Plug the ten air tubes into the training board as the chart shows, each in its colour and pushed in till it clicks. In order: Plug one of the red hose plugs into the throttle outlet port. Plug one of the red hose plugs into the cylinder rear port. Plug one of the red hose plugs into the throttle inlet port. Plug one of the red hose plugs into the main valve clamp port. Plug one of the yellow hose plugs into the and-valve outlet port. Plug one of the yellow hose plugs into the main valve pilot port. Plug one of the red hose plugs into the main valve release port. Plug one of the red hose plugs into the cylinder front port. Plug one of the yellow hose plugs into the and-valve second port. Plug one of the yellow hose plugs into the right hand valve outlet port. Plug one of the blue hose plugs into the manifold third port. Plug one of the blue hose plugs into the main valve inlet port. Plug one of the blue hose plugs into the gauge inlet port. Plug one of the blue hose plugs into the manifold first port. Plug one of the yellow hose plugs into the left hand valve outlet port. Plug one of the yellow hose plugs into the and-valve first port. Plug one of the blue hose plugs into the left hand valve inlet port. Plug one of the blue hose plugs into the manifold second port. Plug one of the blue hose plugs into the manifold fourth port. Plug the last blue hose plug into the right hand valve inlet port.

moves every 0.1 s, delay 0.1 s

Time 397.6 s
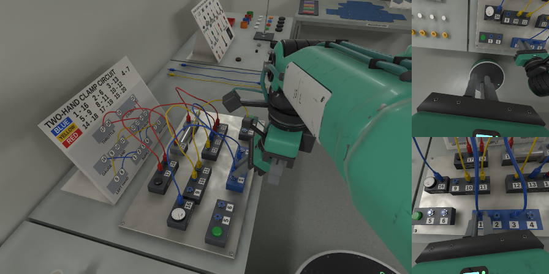C540 R524651389441580509514500599012e606629460 L534595336499600500537500593018e536517246

R500507502
R500507501
R500508501500501499500
R500509501
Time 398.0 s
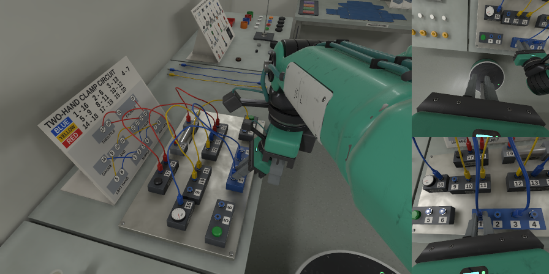C540 R524653389441580509514500599012e607630460 L534595336499600500537500593018e536517246

R500510502
R500509502
R500510502
hold
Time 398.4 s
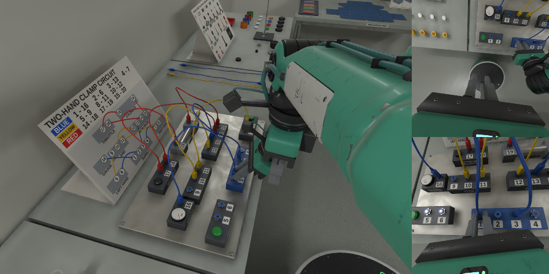C540 R524654389441580509515500599012e607630460 L535595336499600500537500593018e536517246

hold
R500506502
R500503502
R500500502
R499497502
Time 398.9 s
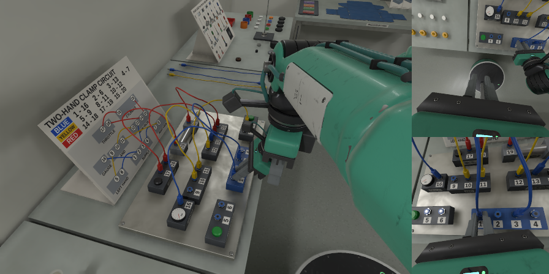C540 R524654389441581508515500599012e607630460 L534595336499600500537500593018e536517246

R499496502
hold
hold
hold
